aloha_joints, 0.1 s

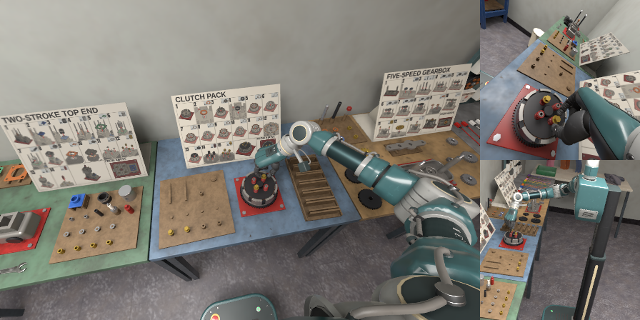R joints 39 51 -53 89 92 -63 -61, 502 -182 903, 0 -2 -100, 16 99 -2, 9, tips 15 31 124, 15 64 125, 7 45 63, -10 43 56, -22 42 51. Torso joints 814. Base. Head -11 53. Camera 126 -19 1527, 59 -11 -80, -19 -98 0
[0.689, 0.891, -0.929, 1.546, 1.601, -1.099, -1.059, 0.09, 0.015, 0.031, 0.124, 0.015, 0.064, 0.125, 0.007, 0.045, 0.063, -0.010, 0.043, 0.056, -0.022, 0.042, 0.051, 0.814, 0.000, 0.000, 0.000, -0.192, 0.924]

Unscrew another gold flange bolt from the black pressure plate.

[0.601, 0.969, -0.917, 1.715, 1.348, -0.864, -0.520, 0.09, 0.015, 0.030, 0.124, 0.015, 0.064, 0.125, 0.007, 0.044, 0.070, -0.010, 0.042, 0.061, -0.022, 0.041, 0.055, 0.814, 0.000, 0.000, 0.000, -0.193, 0.924]
